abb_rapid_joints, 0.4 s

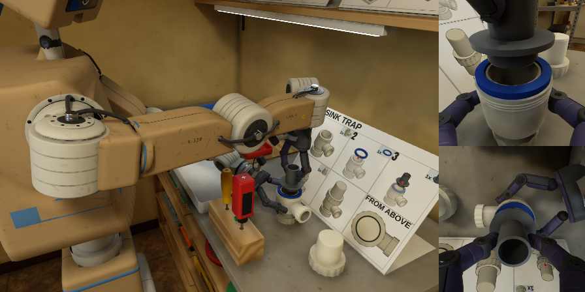R joints 79 -12 5 16 -58 -98 -21, 534 -116 157, 1 0 -100, 0 100 0, 28, tips 0 -21 145, 0 23 146. L joints 42 -5 -47 41 -26 9 108, 537 -113 60, 46 -85 -26, -88 -48 0, 62, tips 0 42 146, 0 -36 146. Torso joints 572. Base. Camera 63 -688 624, 36 81 -47, 91 -41 -1
T_ROB_R: MoveAbsJ [78.8,-12.2,4.8,16.5,-58.5,-98.2,-20.8], vmax, fine, tool0;
T_ROB_R: g_MoveTo 28.3;
T_ROB_R: Set_thumb [0.0,-21.5,145.1];
T_ROB_R: Set_index [0.0,23.4,145.9];
T_ROB_L: MoveAbsJ [42.1,-5.0,-46.5,40.9,-25.7,8.9,107.5], vmax, fine, tool0;
T_ROB_L: g_MoveTo 61.5;
T_ROB_L: Set_thumb [0.0,42.1,145.6];
T_ROB_L: Set_index [0.0,-36.0,145.8];
Set_torso [572.0];
Set_base [0.0,0.0,0.0];

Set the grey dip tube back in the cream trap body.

T_ROB_R: MoveAbsJ [78.0,-12.6,4.4,16.9,-59.2,-98.0,-19.7], vmax, fine, tool0;
T_ROB_R: g_MoveTo 13.5;
T_ROB_R: Set_thumb [0.0,6.2,132.2];
T_ROB_R: Set_index [0.0,-17.9,123.1];
T_ROB_L: g_MoveTo 46.6;
T_ROB_L: Set_thumb [0.0,8.9,137.7];
T_ROB_L: Set_index [0.0,10.0,127.9];
Set_base [0.2,0.0,0.0];
